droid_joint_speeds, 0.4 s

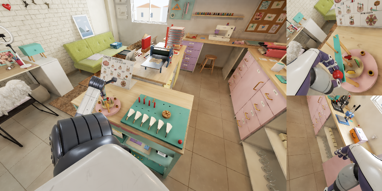R joints 102 40 -82 118 -112 102 -90, 514 -137 423, 0 0 -100, 96 -29 0, 96, tips 15 -12 123, 21 106 124, 4 106 125, -13 107 122, -28 104 102. L joints -24 32 59 116 14 -94 46, 233 682 205, 4 4 -100, -8 -100 -5, 18, tips 15 -30 124, 23 -64 125, 6 -62 124, -10 -43 56, -22 -42 51. Torso joints 821. Head 51 42. Camera 103 65 719, 47 58 -67, 77 -63 0

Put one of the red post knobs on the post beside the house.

[0.00, 0.00, 0.00, 0.00, 0.00, 0.00, 0.00, 0.00, 0.000, 0.000, 0.000, 0.000, 0.000, 0.000, 0.000, 0.000, 0.000, 0.000, 0.000, 0.000, 0.000, 0.000, 0.000, -0.11, 0.08, 0.11, -0.09, 0.38, 0.13, -0.44, 0.99, 0.005, -0.027, -0.015, -0.003, 0.014, -0.008, -0.002, 0.011, -0.004, 0.000, 0.000, 0.000, 0.000, 0.000, 0.000, 0.000, 0.00, 0.00]
